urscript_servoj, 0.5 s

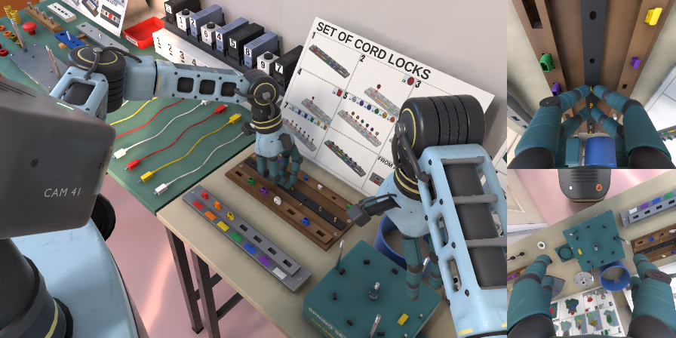R joints 89 1 -73 72 -96 106 161, 471 55 249, 0 0 -100, 0 100 0, 112, tips 19 -66 131, 19 66 131, -19 66 131, -19 -66 131. L joints 56 74 -74 84 -79 63 25, 477 403 33, 13 -31 -94, 93 37 0, 3, tips 18 10 131, 19 -9 132, -19 -8 131, -19 6 131. Torso joints 680. Base. Camera 158 -196 791, 26 63 -73, 92 -40 -2
servoj([1.5529, 0.0154, -1.2771, 1.2641, -1.6805, 1.8445, 2.8025]) # right
rq_move(0) # right
set_thumb([0.019, -0.066, 0.131]) # right
set_index([0.019, 0.066, 0.131]) # right
set_middle([-0.019, 0.066, 0.131]) # right
set_ring([-0.019, -0.066, 0.131]) # right
servoj([0.9702, 1.2954, -1.2849, 1.4693, -1.3722, 1.0967, 0.4279]) # left
rq_move(249) # left
set_thumb([0.018, 0.010, 0.131]) # left
set_index([0.019, -0.009, 0.132]) # left
set_middle([-0.019, -0.008, 0.131]) # left
set_ring([-0.019, 0.006, 0.131]) # left
set_torso([0.680])
set_base([0.000, 0.000, 0.0000])

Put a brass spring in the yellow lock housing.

servoj([1.5529, 0.0169, -1.2765, 1.2678, -1.6800, 1.8450, 2.8045]) # right
servoj([0.9921, 1.3342, -1.2691, 1.5255, -1.3714, 1.1289, 0.4581]) # left
rq_move(255) # left
set_thumb([0.018, 0.006, 0.131]) # left
set_index([0.019, -0.005, 0.130]) # left
set_middle([-0.019, -0.006, 0.130]) # left
set_ring([-0.019, 0.003, 0.130]) # left
set_base([0.000, 0.000, -0.0001])
